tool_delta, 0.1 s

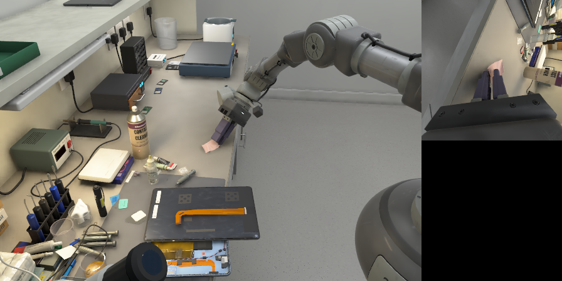R 14 578 873, -56 71 -43, -56 -70 -43, 11. Camera 1348, -1 56 83, 100 1 0

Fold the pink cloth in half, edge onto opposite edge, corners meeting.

R500501484516500500501
